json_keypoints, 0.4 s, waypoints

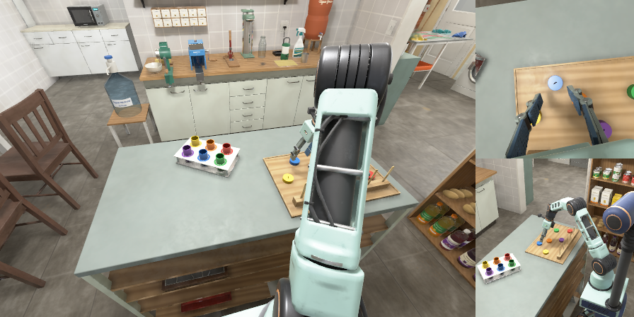R 574 -293 87, 26 5 -96, 17 -99 -1, 62. Base. Camera 1 116 644, 72 -17 -67, -23 -97 0
{"arm": {"points": [541.9, -298.8, 203.0, 566.7, -252.4, 87.6, 580.5, -333.2, 87.2]}, "base": [0.0, 0.0, 0.000]}

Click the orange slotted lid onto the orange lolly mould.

{"arm": {"points": [522.8, -353.2, 187.1, 538.7, -306.3, 70.4, 560.1, -385.5, 70.3]}, "base": [0.0, -0.1, 0.000]}
